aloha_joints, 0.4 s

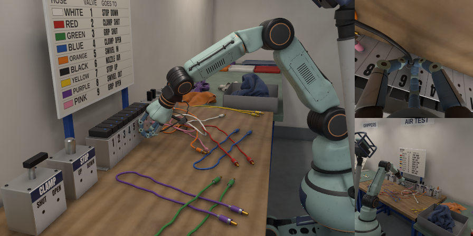R joints -23 18 91 -40 35 -30, 615 168 47, 55 -9 -83, 18 98 1, 5, tips 0 -19 147, 5 2 145, -5 5 145. Torso joints 73. Base. Camera 179 1203 461, 28 -91 -30, -96 -29 -1
[-0.402, 0.309, 1.584, -0.700, 0.615, -0.521, 0.03, 0.000, -0.019, 0.147, 0.005, 0.002, 0.145, -0.005, 0.005, 0.145, 0.073, 0.000, 0.000, 0.000]

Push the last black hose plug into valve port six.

[-0.390, 0.346, 1.520, -0.669, 0.630, -0.562, 0.11, 0.000, 0.005, 0.134, -0.020, -0.011, 0.125, 0.016, -0.010, 0.127, 0.073, 0.000, 0.000, 0.000]
